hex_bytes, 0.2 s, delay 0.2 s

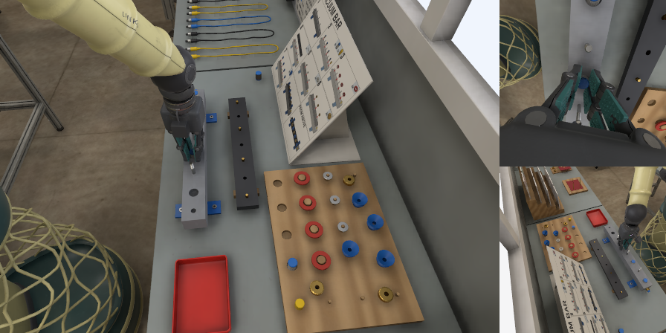R -154 592 504, 0 100 0, 100 0 -8, 15. Camera 668, -2 80 60, 100 3 0

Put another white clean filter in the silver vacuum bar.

7FF800800800800800BA1
